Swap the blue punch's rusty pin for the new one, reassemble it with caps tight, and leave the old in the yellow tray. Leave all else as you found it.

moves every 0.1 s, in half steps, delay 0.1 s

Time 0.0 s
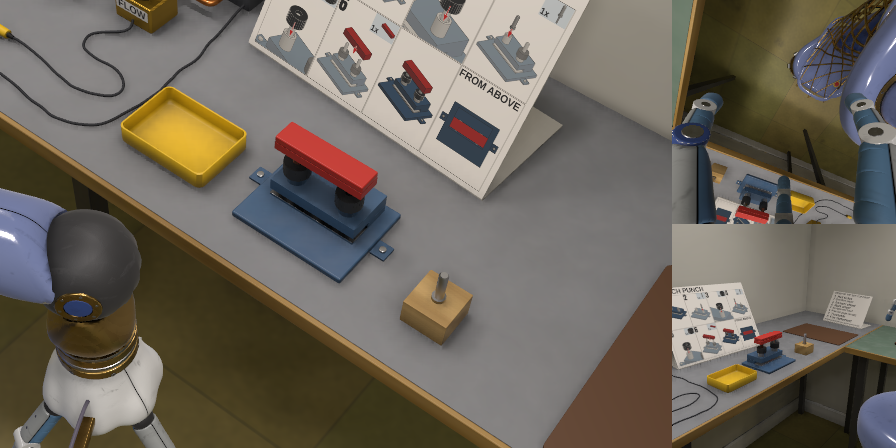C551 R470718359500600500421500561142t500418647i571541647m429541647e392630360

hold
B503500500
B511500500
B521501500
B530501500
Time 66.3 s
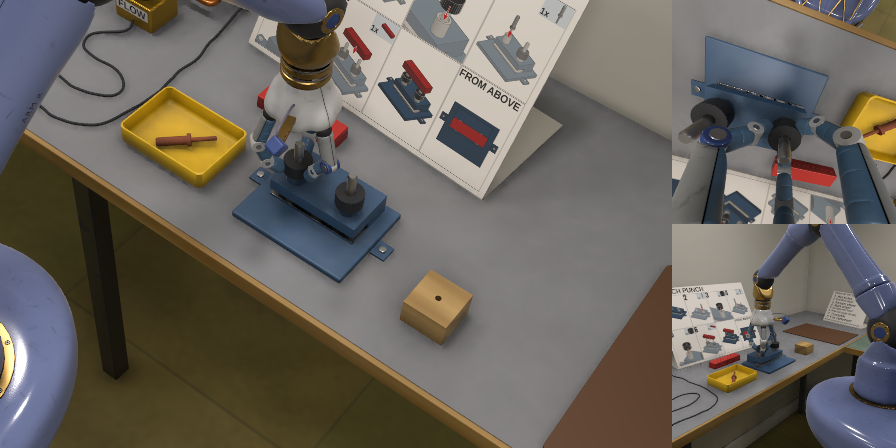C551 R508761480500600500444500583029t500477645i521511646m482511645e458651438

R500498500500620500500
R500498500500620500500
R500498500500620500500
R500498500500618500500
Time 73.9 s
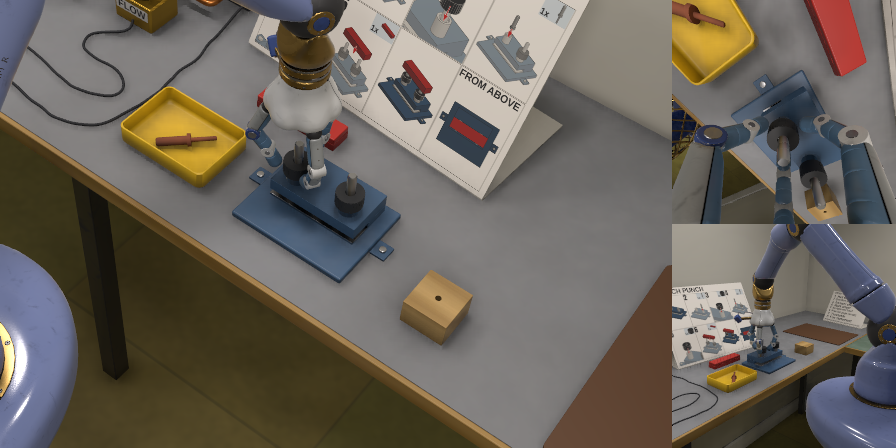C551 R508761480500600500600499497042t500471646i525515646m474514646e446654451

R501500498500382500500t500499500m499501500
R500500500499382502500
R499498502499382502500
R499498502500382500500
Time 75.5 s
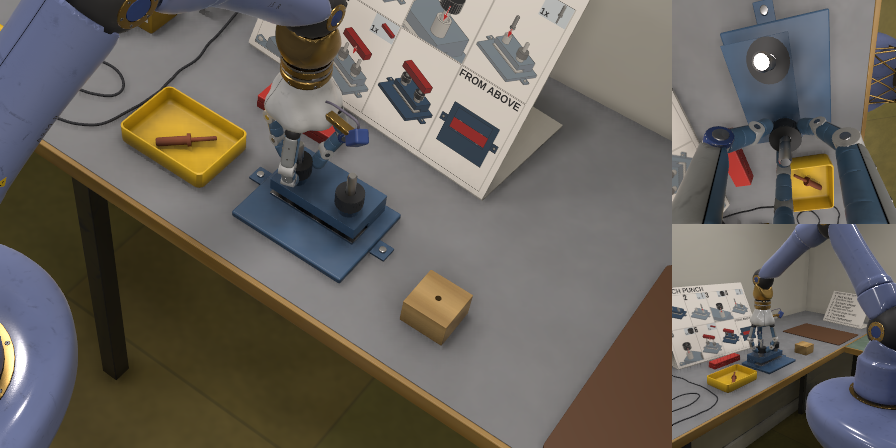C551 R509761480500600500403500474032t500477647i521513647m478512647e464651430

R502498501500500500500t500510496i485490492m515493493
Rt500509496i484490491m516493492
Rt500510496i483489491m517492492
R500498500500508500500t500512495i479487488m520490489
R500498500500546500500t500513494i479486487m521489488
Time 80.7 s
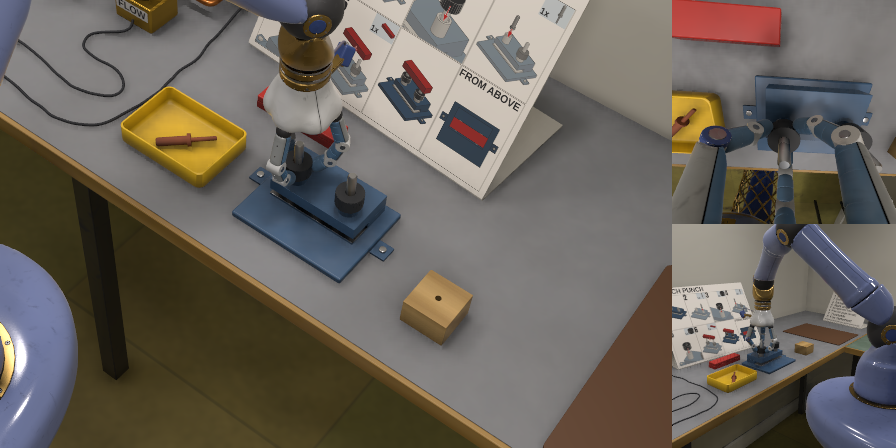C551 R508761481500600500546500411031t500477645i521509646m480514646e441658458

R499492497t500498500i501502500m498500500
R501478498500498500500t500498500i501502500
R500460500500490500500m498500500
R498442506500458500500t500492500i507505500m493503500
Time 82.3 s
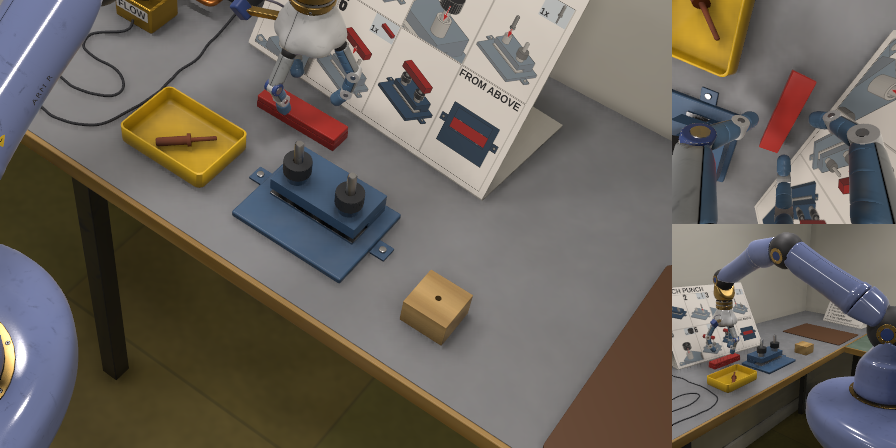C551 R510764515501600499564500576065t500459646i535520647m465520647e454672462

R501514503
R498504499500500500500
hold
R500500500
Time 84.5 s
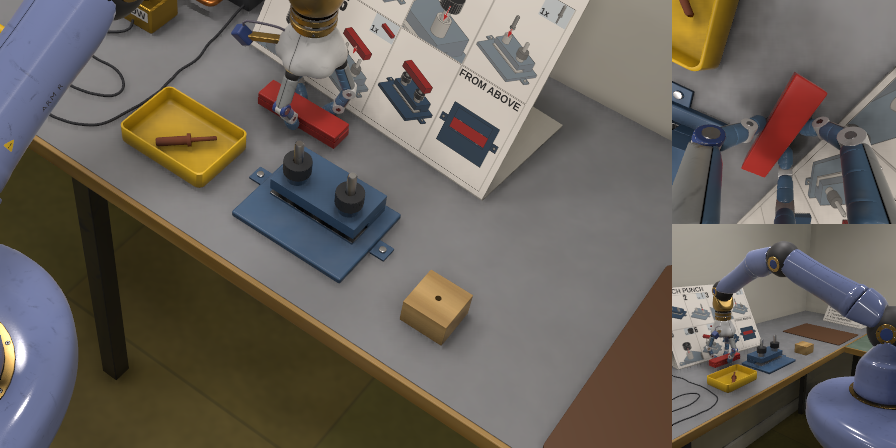C551 R511772516501600500560499580039t500469647i521514645m479515645e457678464

R507430467
R510428444t500510497i497493498m504492498
R511436428t500509497i498493498m503493498
R510444418t500508497i500494498m501494498
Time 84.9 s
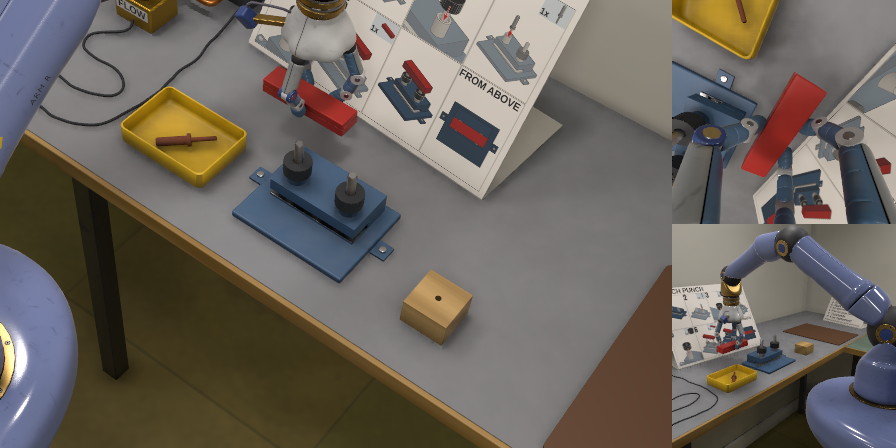C551 R513758507501600500560499580039t500469647i521514646m479514646e455668458

R512452412t500508498i501495499m500494499
R513452411
R512450412t500511496i498493498m502492498
R510462418t500513496i497492498m503492498
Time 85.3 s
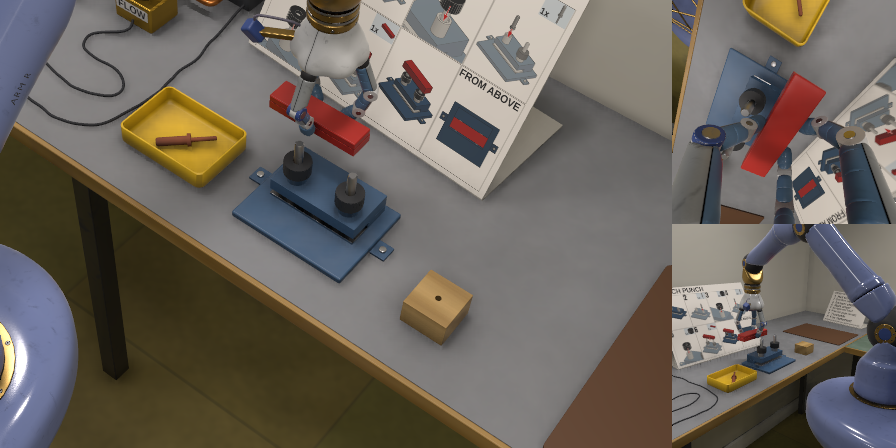C551 R515747488501600501560499580040t500468647i522513645m478514646e453655447

R510482430t500512496e492476471
R507504457499500502500
R503518481
R502516494
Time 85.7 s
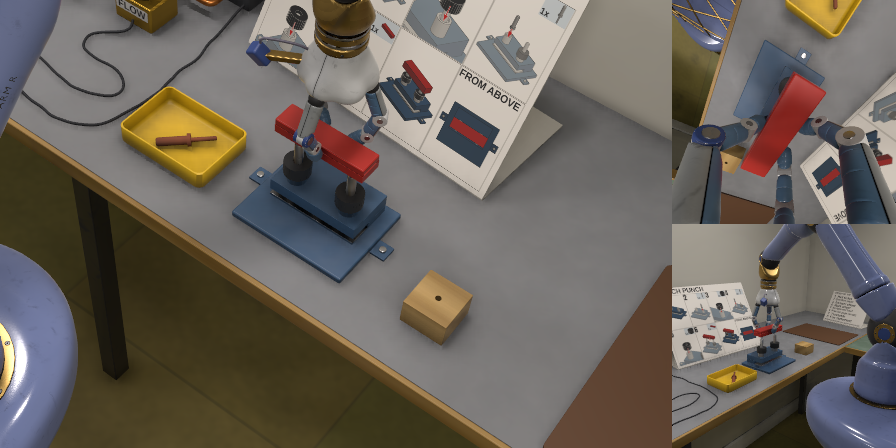C551 R517744476501600501560499580039t500468647i521513645m478513646e451649440

R501506498
hold
Ri499492498m502492498
hold
R499502502
R499504502
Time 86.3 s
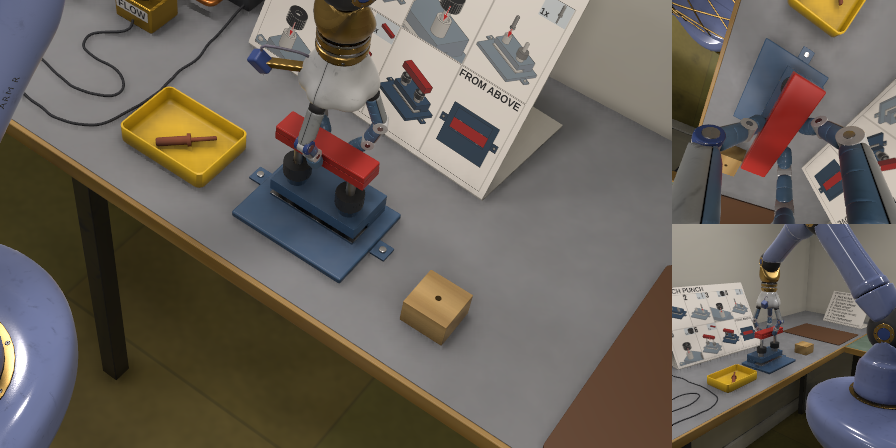C551 R517746475501600500560499580039t500468647i522513645m478513646e452649440

R497506501
R497508501
R499510502
R500512500
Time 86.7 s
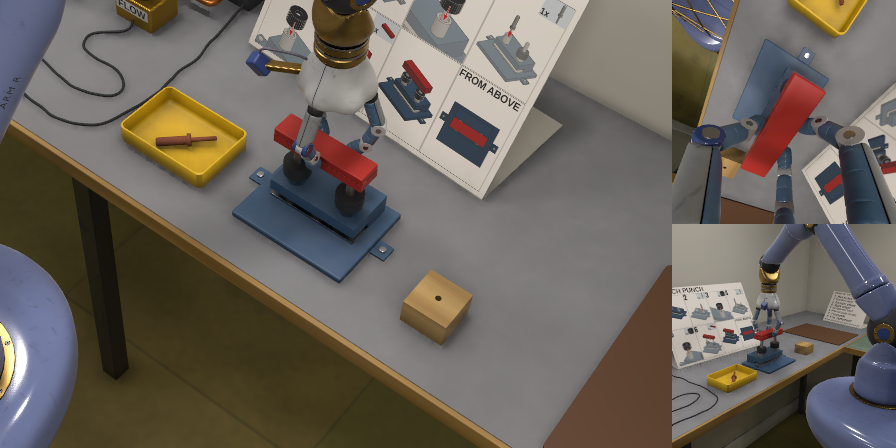C551 R517748476501600500560500580039t500468647i522513645m478513646e452650441

R501510498
R499508497
R498508499
R499508502
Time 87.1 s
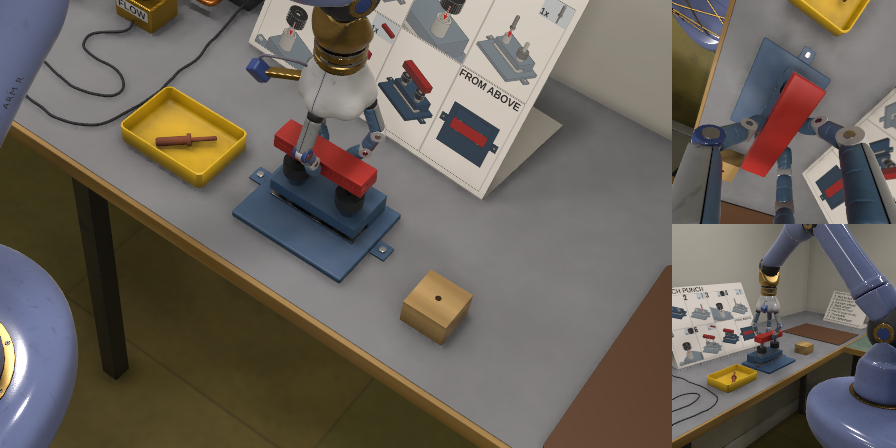C551 R517750476501600500560500580039t500468647i522513645m478513646e453650441

hold
hold
hold
Rt500506498i499496499m501496499
R500498500t500499500i499500500m501500500
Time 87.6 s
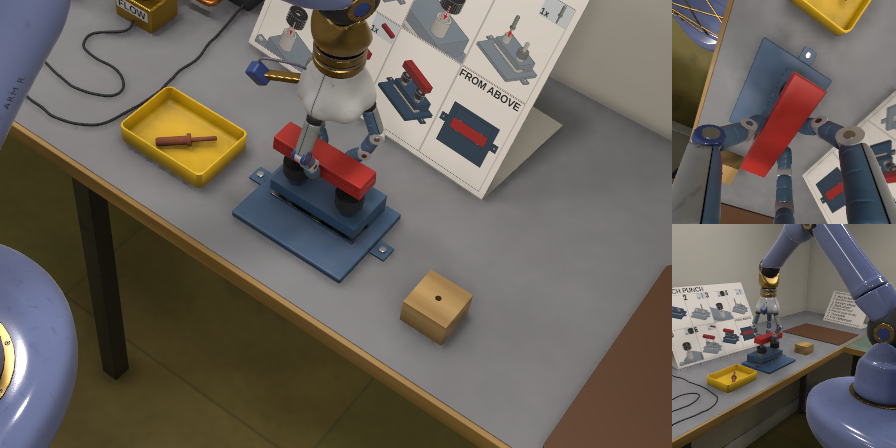C551 R517751476501600500560500580039t500468647i522513645m478513646e453651442

R500496500i501500500m499500500
R500492500t500499500i502501500m498501500
R502478501t500499500i503501500m497501500
R502464501t500501500i501500500m499500500
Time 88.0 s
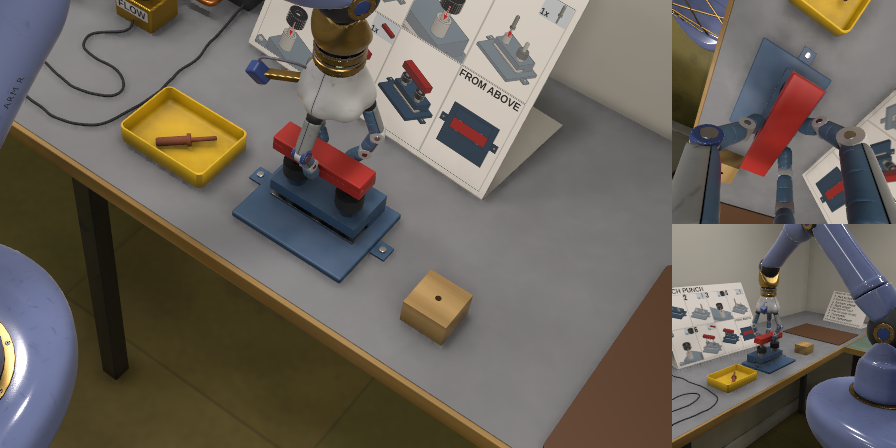C551 R517750476501600500560500580042t500466647i522514645m478514646e453651442

R499448497t500495499i506503500m494503500
R495434492t500498499m495502500
R488420482t500493500i510505501m490505501
R478414471t500498500i505502501m495502501
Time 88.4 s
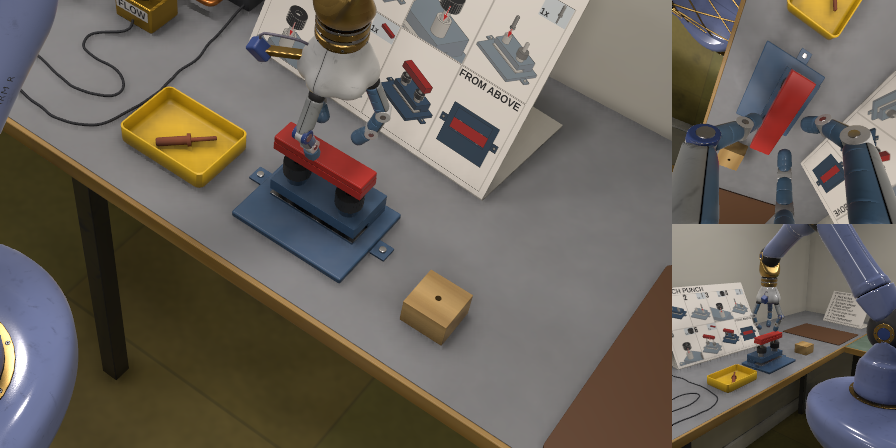C551 R517740475501600500560499580051t500463646i527516645m473516646e450647438

R471424460t500493500i508504501m492504500
R466440457t500497500i503502500m496502500
R471460464t500493500i507504500m492504500
R480476475t500489500i510506500m490506500
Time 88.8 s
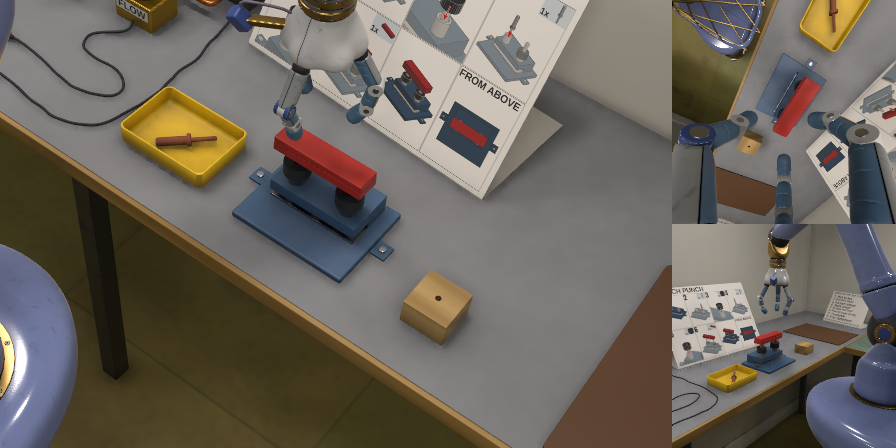C551 R511724468501600501560499580066t500457647i535520647m465520647e442639429

R492488487t500485500i514508500m486508500
Rt500483500i516509500m484509500
Rt500489500i512507500m488507500
hold
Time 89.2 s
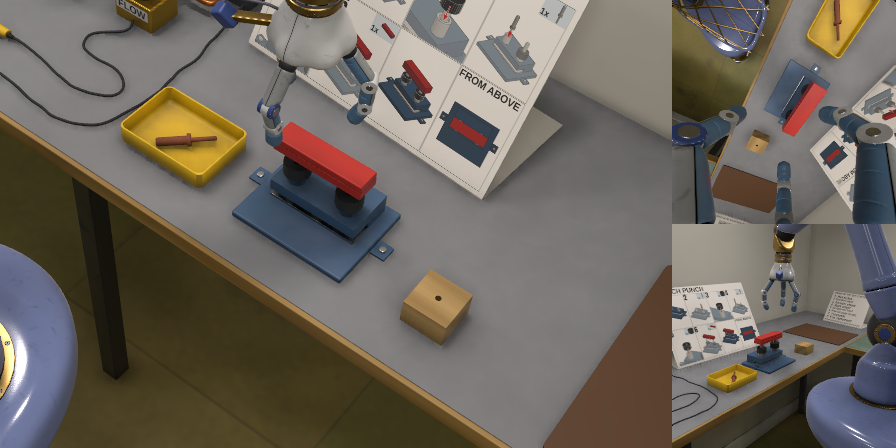C551 R508720464501600500560499580096t500442647i548527647m452528647e440637425

hold
hold
hold
hold
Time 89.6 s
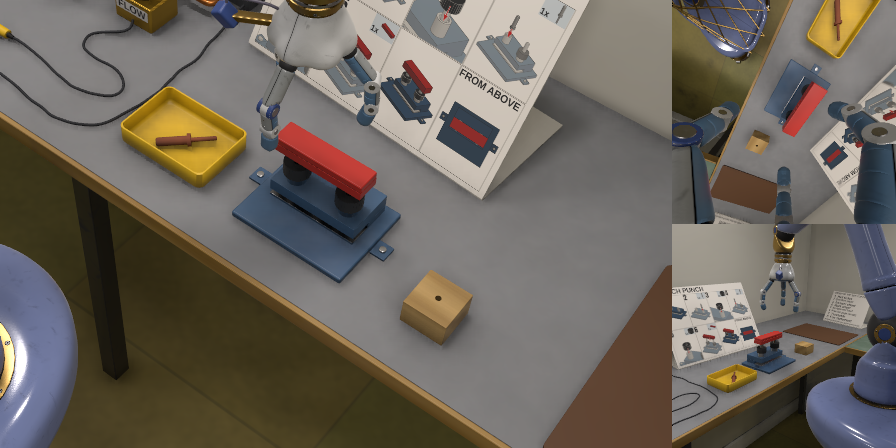C551 R508720464501600500560499580110t500437647i554531647m445531647e440637426

hold
hold
hold
hold
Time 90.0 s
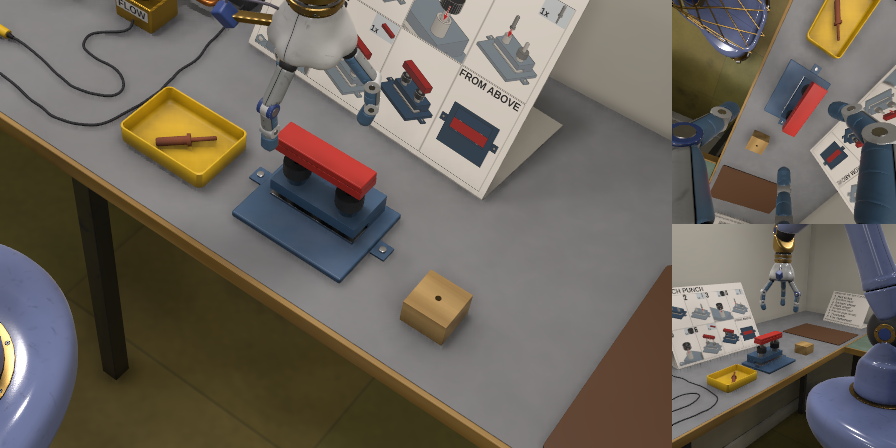C551 R508720464501600500560500580111t500437647i555531647m445531647e440637426

done
